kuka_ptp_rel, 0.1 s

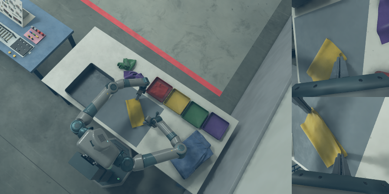R joints 86 44 -110 114 97 -51 58, 496 -121 829, -14 41 -90, 4 -91 -42, 2. L joints 87 6 -116 47 121 -90 136, 658 85 828, -43 3 -90, 89 17 -42, 2. Torso joints 699. Base. Camera 30 -339 2976, 30 16 -94, 58 -81 5

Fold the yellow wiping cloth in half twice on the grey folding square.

R: PTP_REL {A1 -0.18, A2 -0.08, A3 -0.01, A4 -0.22, A5 -0.05, A6 0.08, A7 -0.15}
R: GRIP(3.0)
L: PTP_REL {A1 -0.08, A2 -0.05, A3 0.02, A4 -0.19, A5 -0.04, A6 -0.04, A7 -0.11}
L: GRIP(4.8)
